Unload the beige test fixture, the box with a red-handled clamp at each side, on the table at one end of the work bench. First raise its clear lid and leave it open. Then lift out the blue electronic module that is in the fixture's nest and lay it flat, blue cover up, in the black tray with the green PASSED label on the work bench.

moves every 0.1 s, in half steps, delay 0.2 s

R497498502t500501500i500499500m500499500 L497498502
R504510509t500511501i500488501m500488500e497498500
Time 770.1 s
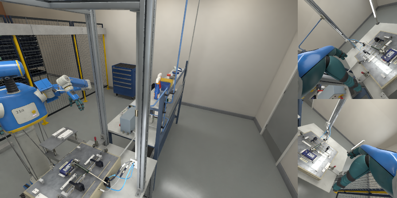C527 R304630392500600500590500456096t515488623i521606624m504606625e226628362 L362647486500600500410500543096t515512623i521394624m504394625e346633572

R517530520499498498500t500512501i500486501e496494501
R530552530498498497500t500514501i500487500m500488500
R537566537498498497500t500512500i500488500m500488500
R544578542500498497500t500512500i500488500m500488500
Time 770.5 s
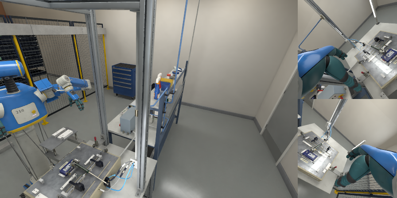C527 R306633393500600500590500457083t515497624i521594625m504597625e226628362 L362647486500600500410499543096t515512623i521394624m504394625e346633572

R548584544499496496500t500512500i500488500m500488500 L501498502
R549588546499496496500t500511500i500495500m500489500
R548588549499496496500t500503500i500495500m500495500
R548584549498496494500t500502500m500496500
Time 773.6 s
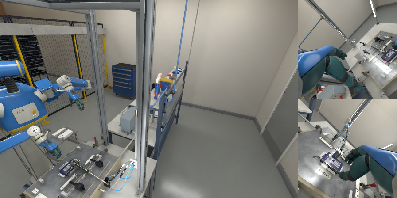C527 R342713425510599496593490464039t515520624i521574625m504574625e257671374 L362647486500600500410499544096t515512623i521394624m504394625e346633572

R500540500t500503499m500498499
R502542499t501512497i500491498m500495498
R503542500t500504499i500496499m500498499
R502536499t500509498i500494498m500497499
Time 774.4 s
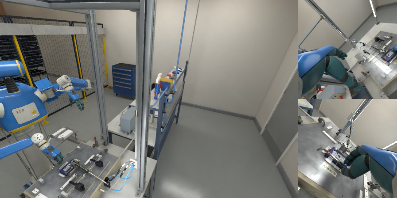C527 R343729425509599496593490464020t515531624i521565625m504567625e255678377 L362647486500600500410499544096t515512623i521394624m504394625e346633572

hold
R497498500
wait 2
Rt500507500i500495500m500495500
hold
Rt500506500i500495500m500495500
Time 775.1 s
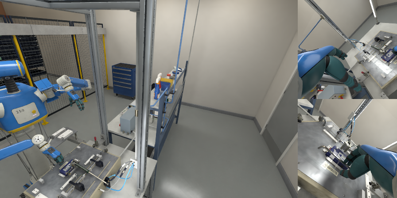C527 R343731425510599496593490464025t515527625i521567625m504567625e255680377 L362647486500600500410499544096t515512623i521394624m504394625e346633572

Rt500505500i500495500m500495500
Rt500505500i500495500m500495500
Rt500505500i500495500m500495500
Rt500505500i500495500m500495500
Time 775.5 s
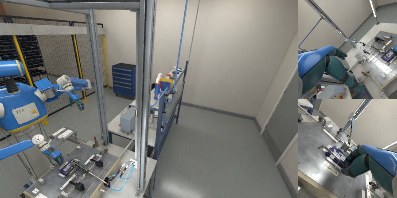C527 R343731425510599496593490464012t515534625i521561625m504561625e255680377 L362647486500600500410499543096t515512623i521394624m504394625e346633572

Rt500506500i500495500m500495500
Ri500494500m500495500
Rt500505498i500497498m500499499
Rt502517493i499489495m500496497
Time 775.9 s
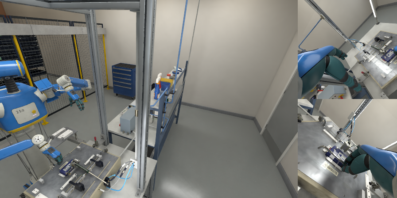C527 R343731425510599496593490464001t515540625i521556626m504555625e255680377 L362647486500600500410499544096t515512623i521394624m504394625e346633572

Rt504529485i498481490m500492495
Rt505532482i498478489m501490495
Rt504530483
Ri497479489
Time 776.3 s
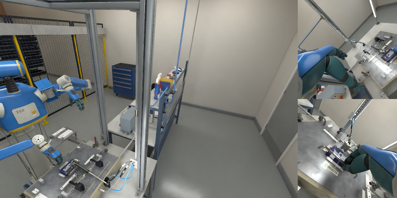C527 R343732425509599496593490464000t515544624i521554625m504553624e255680377 L362647486499600500410499544096t515512623i521394624m504394625e346633572

R500490500
R502478499501500502500
R504462499
R509444498501500504500
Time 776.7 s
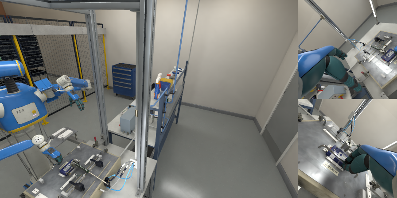C527 R343732425509599496593490464000t515546623i521553625m505550624e255680378 L362647486500600500410499544096t515512623i521394624m504394625e346633572

R512434496502500506500
R518424494503500508500
R523418491504500509500
R531414487504500509500
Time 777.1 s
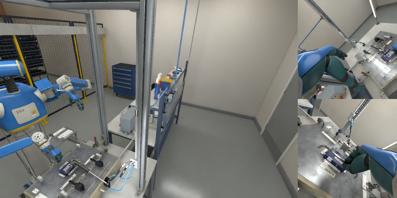C527 R344724425506600497593494464000t515546623i521552625m505550624e257675376 L362647486500600500410500544096t515512623i521394624m504394625e346633572

R538412487504500512500
R545412484504500512500e542456509
R550412480504500512500
R555420480505500511500
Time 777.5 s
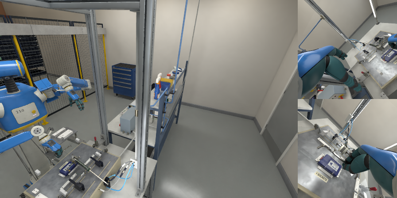C527 R349710423500600500593500464000t515547623i521552625m505550624e264666376 L362647486500600500410500543096t515512623i521394624m504394625e346633572

R559424479504498512500
R562430477504498512500t505529483
R568434475504500512500
R570442473505500511500
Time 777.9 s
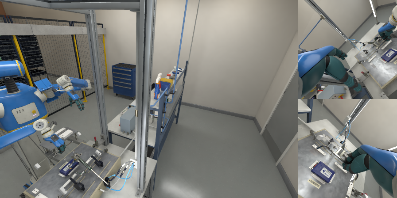C527 R360693419490599504593510464000t515547623i521553625m505550624e273656379 L362647486500600500410500543096t515512623i521394624m504394625e346633572

R570448473504500509500
R567456476504500509500
R562464477503500508500
R553472481502500506500
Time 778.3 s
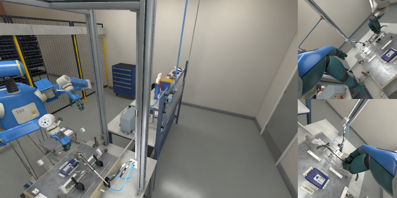C527 R372682414482598507592519465000t515547622i521553625m505550624e284646388 L362647486500600500410500543096t515512623i521394624m504394625e346633572

R545478484501500504500
R536482488501500504500t505528484
R526486491
R512490496
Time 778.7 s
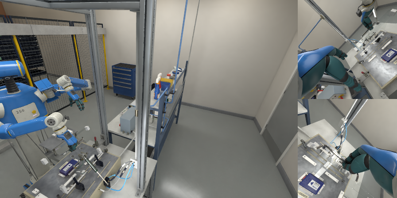C527 R385676409476597509590526465000t515548622i521553625m505550624e294638401 L362647486500600500410499543096t515512623i521394624m504394625e346633572

hold
hold
hold
hold
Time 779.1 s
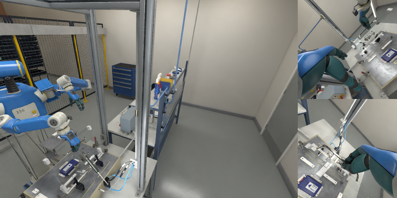C527 R390674407474596510589528465000t515548622i521553625m505550624e298635409 L362647486500600500410500544096t515512623i521394624m504394625e346633572

R500494500500500500500t502515493i499489495m500496498
R503496500t500501500i500500501m500499500
R503496500t500497500i500502500m500502500
R504498499t500486501i500509500m500510501
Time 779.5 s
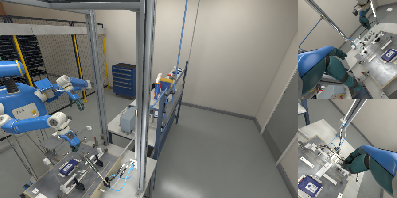C527 R390674407474596510590528465000t515547622i522553625m505550624e298635410 L362647486500600500410500543096t515512623i521394624m504394625e346633573

R503500498t500487501
R502498499499500498500t500487501i499507500m499509501
R493482500498500494500t500495500
R485462503496500488500t500497500m499503500
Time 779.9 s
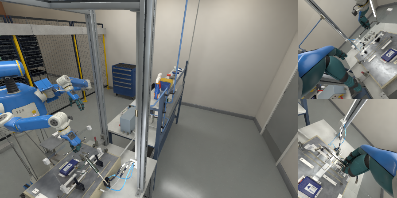C527 R391674407474596510590528465004t515538624i522559625m505556624e299633413 L362647486500600500410500543096t515512623i521394624m504394625e346633573

R474448502493500483500t500498500
R466438505493500480500e464506434
R462434508493500480500e466504443
R462430513495500479500t500498501
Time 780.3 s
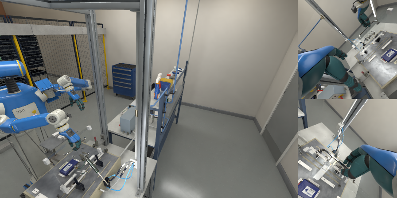C527 R391668408481598507591520465017t515531624i521563625m504563625e295634404 L362647486499600500410499544096t515512623i521394624m504394625e346633573

R465434513493500480500
R471444511494500485500
R482464506496500491500t500501500
R491486502
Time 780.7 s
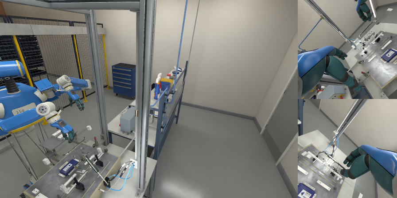C527 R385655409496600501593504464019t515530624i521563625m504563625e288633393 L362647486500600500410499544096t515512623i521394624m504394625e346633572

R497498500
hold
hold
R472498513500500497500t500488500i500512500m500513500
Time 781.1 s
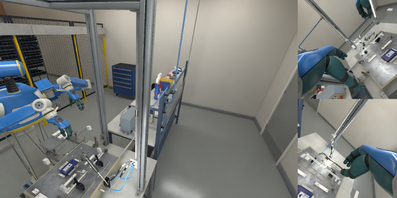C527 R383651410500600499593500464018t515530624i521563625m504563625e286632390 L362647486500600500410500543096t515512623i521394624m504394625e346633572

R449498528498500494500t500476500i500524500m500520501
R426498537496500491500t500470500i500529500m500524501
R416498544496500488500m500521500
R407500549496500488500e464520464
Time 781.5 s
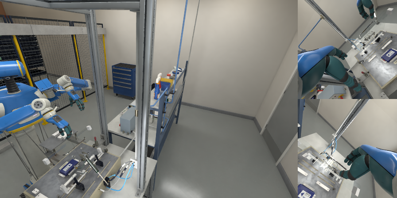C527 R379652413502600499593498464041t515519625i521575626m504575625e283633387 L362647486499600500410499544096t515512623i521394624m504394625e346633572

R406508552497500490500
R411526548497500492500
R422546545499500496500
R445570530500500500500
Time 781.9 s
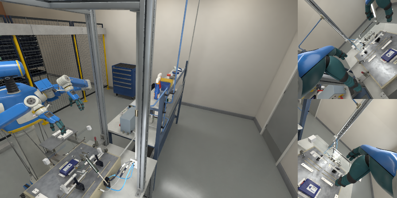C527 R361652423511599496593488464082t515498624i521595625m504595625e276637380 L362647486500600500410499544096t515512623i521394624m504394625e346633572

R469590518502500506500
R488600507503500508500e489560495
R498604501504498509500
R506602495504500509500
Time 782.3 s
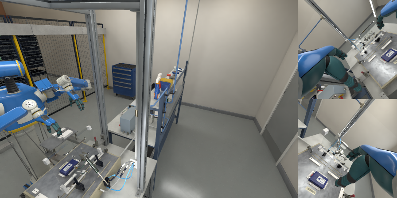C527 R350666429512599495592487464082t515498624i521595625m504595625e271643376 L362647486500600500410500544096t515512623i521394624m504394625e346633572

R511602495503500508500
R517600493503500508500
R525596489503500508500
R531596487502500506500e505548516
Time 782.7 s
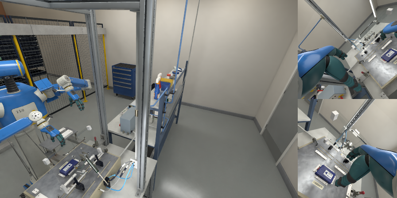C527 R351688429506600498593494464082t515498624i521595625m504595625e270654377 L362647486500600500410499544096t515512623i521394624m504394625e346633573

R531592487501500504500e506548518
R525584489
R517574493501500502500
R508560497
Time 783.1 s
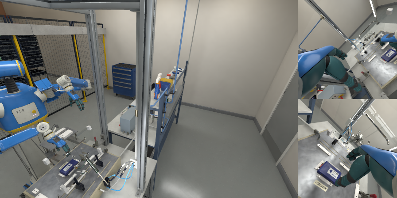C527 R356706427501600499593499464082t515498624i521595625m504595625e270664380 L362647486500600500410500543096t515512623i521394624m504394625e346633572

R500546497
R497524500
R497508500
hold
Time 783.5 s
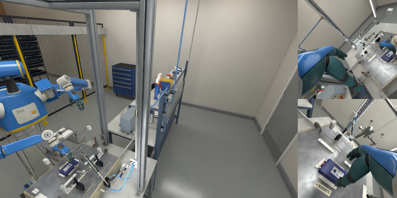C527 R360722426500600500593500464082t515498624i521595625m504595625e270669382 L362647486500600500410500544096t515512623i521394624m504394625e346633572

hold
R497518500
R497542500
R497554500
